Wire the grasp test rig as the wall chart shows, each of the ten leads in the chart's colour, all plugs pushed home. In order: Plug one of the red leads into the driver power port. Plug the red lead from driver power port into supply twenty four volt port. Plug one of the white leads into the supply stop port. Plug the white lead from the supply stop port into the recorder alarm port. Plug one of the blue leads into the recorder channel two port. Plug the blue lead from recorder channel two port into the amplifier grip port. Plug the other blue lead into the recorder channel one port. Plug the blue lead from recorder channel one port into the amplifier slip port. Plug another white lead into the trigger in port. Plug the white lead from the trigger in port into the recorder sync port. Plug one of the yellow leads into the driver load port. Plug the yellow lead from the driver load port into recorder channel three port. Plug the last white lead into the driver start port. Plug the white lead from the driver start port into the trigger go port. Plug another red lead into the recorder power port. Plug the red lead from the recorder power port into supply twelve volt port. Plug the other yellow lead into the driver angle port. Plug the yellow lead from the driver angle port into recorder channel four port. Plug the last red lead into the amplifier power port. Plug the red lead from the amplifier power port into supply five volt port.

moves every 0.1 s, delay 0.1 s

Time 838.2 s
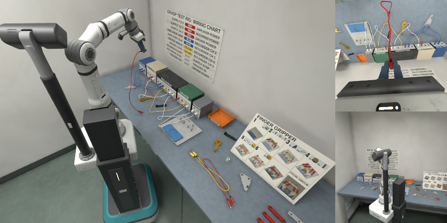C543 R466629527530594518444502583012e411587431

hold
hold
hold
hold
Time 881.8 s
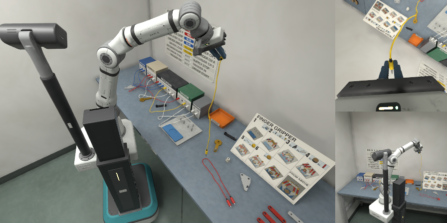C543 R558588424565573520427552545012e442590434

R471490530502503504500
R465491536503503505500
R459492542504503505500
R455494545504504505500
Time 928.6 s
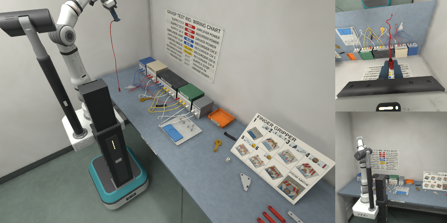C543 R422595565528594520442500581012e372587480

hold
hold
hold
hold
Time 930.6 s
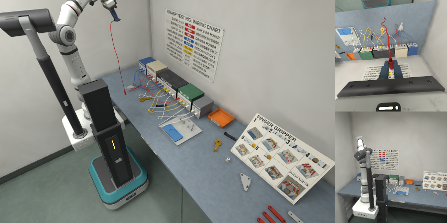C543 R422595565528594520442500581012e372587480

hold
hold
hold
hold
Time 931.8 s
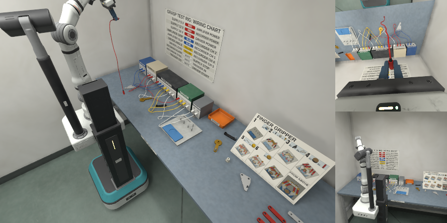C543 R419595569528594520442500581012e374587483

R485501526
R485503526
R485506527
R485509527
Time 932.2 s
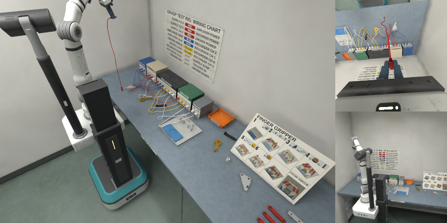C543 R412596583528594519442500582012e376587491

R485515527
R485522527
R486535525
R488548524
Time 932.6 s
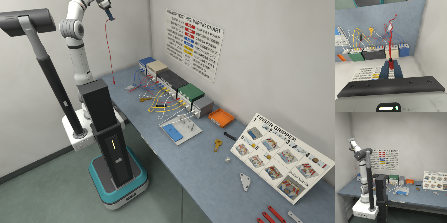C543 R405604595528594519442500582012e377587499

R492555523501499500500
R496557524
R500557526
R503557528
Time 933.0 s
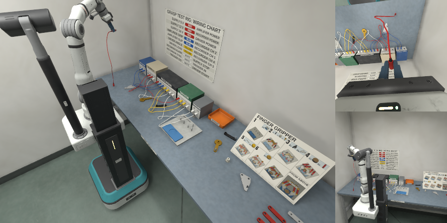C543 R403625604528594520442500581012e377588501

R505556529
R506555530
R506555531
R506555531
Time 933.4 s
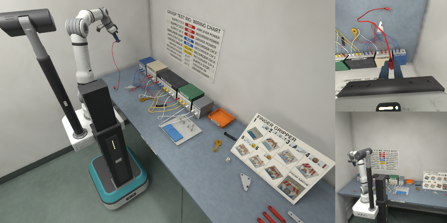C543 R405653619528594520442500581012e378590513

R507555531
R507554531500499500500
R507554531
R507554531
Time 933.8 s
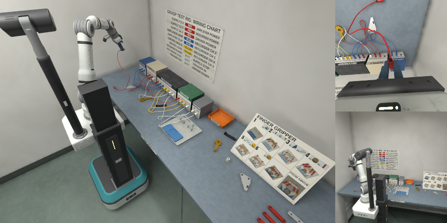C543 R408678632528594519441501581012e380596530

R507555531
R508555531
R509554531
R511554530
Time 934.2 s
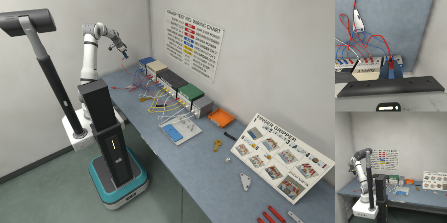C543 R411702646528594519441501581012e383607548

R515554529
R518553529
R521550526
R522546523501500500500
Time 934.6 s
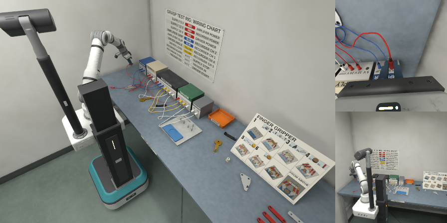C543 R417726658528594519441501581012e387624564

R521537518
R517526513
R510513507
hold
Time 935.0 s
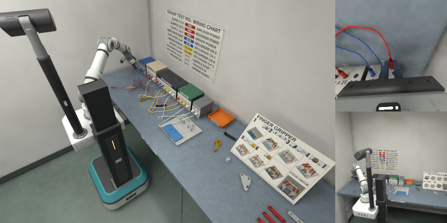C543 R425741665528594520441500581012e392639574

hold
hold
R500500500
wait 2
R504501505
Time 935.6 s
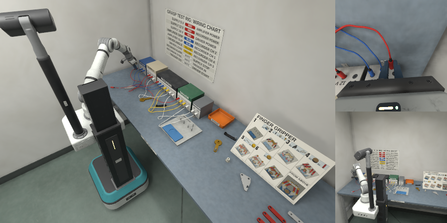C543 R425741665528594520441500581012e392640574

R508502511
R509503513
R507502510
R506500507
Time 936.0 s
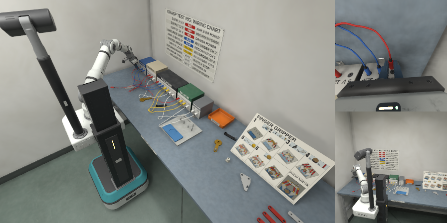C543 R428742669528594520441500581012e394645576

R506500505
R506500504
R505499504
R506499504
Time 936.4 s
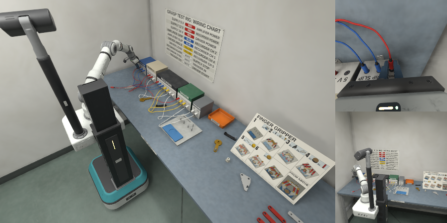C543 R431742672528594520441500581012e395648577

R508500506
R509500506
R509500506
hold
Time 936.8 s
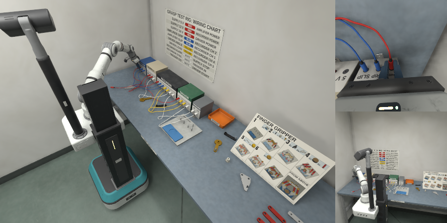C543 R433742673527594519441500581012e396651578

hold
R502500501
R500500499
R499500499
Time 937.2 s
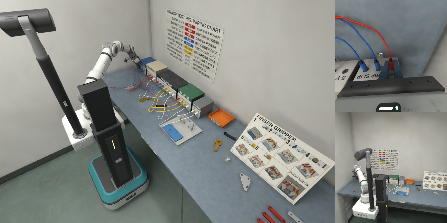C543 R433742673527594520441500581012e396651578

hold
hold
R499499499500500500515
hold
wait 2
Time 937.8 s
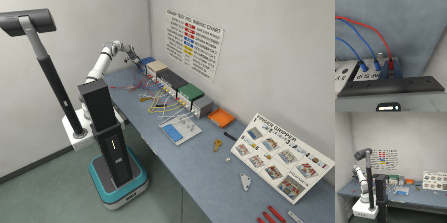C543 R433742673528594520441500581013e396650578

hold
hold
hold
hold
R493486494
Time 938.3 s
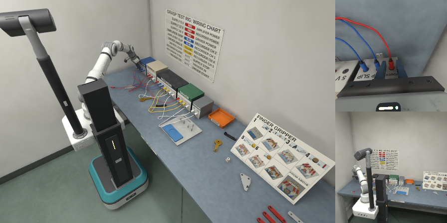C543 R432742673528594520441500581027e396649578

R486471488500497500500
R482466483500486500500
R483472481500476500500
R485478482499472500500
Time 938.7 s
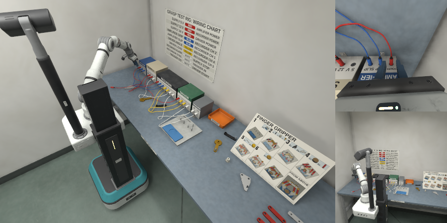C543 R426731667525594524430500572027e393638573

R486483483499470500500
R487487484499469500500
R487488484500469500500
R487489483500469500500
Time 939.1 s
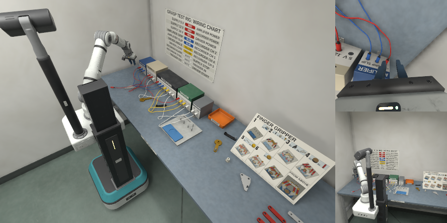C543 R420724660512594532406501533027e393624563

R487490481499469500500
R488491480499469500500
R487492480499469500500
R487493479499469500500
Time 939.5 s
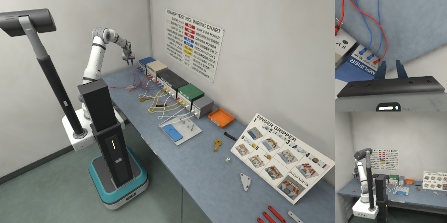C543 R415720653498594534400501493027e394617556

R487494479499469500500
R488495479500469501500
R487496478500469501500
R487497478499469500500
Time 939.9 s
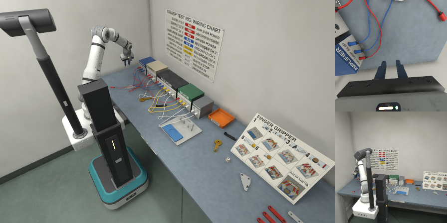C543 R409717643481594529417500444027e395612551

R487497478499469500500
R488497478500469500500
R489498477500469500500
R488499476499469500500
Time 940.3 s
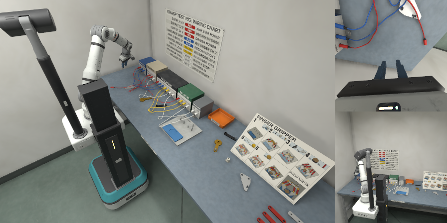C543 R403716634471594518447500415027e395610549

R488499476499469500500
R489499477500469500500
R489500477500469500500
R489501477499469500500
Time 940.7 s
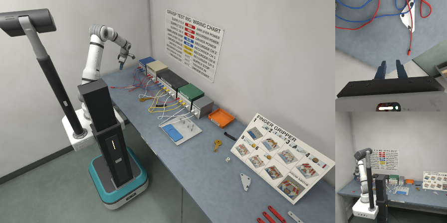C543 R398716623466594501498501400027e394609548

R489501477499470500500
R490501477500470500500
R490501476500469500500
R490502477499469500500
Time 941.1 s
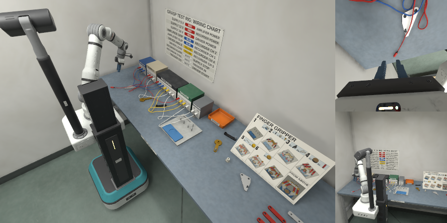C543 R393716612469594486543500410027e391608547

R491502478499470500500
R491502477500471500500
R491502477500473500500
R490502478500478500500
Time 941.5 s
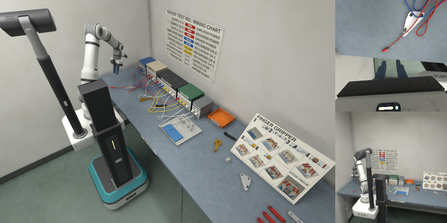C543 R389717602479594474578500438027e387606545

R491502481499484500500
R495502489499491500500
R499501497
hold
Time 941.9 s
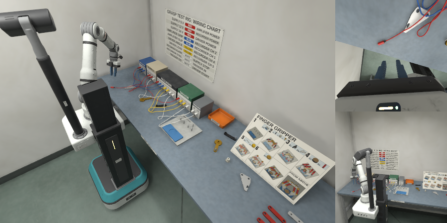C543 R386718596485594469589500455027e383604543

hold
hold
R496506501500507500500
R493513502501515500500
R492514502501521500500
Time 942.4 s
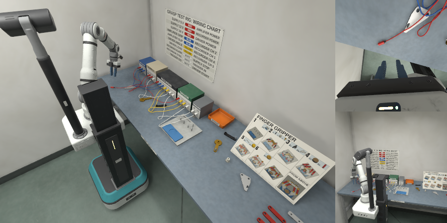C543 R385719596484594470587500452027e383604543

R493512502500525500500
R494511502500527500500
R494510503501528500500
R494510503501528500500
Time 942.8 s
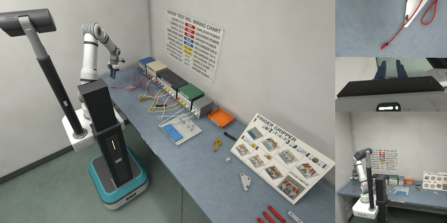C543 R382725597474594478565500424027e385605544

R494510503500528500500
R495511503500528500500
R495511503501528500500
R495510503501526500500
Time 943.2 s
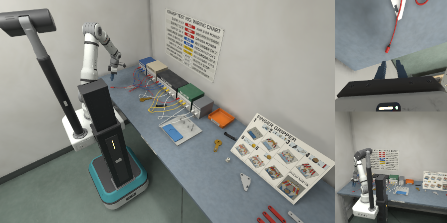C543 R379730599468594491527500404027e386605543

R495510502500524500500
R495511502500519500500
R495512502500513500500
R496508502500507500500
